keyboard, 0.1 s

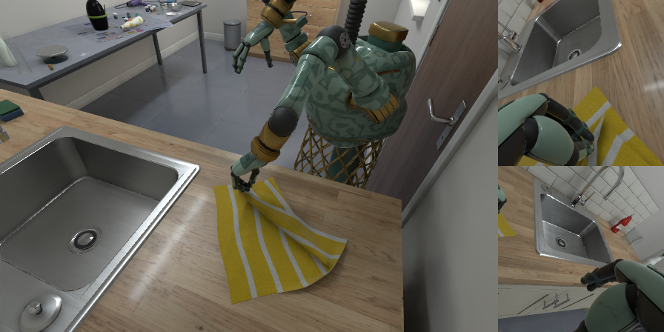R 20 312 746, 0 100 0, -92 0 -39, 81, tips 13 -10 103, 18 89 104, 3 90 105. L 7 488 455, 18 98 9, 95 -19 23, 0, tips 13 -38 102, 18 -46 104, 4 -45 104. Camera 1441, 1 68 73, 100 -2 0

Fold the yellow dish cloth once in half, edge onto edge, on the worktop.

L> a2 f1 w1 thumb 0 -1 0 index 0 2 0
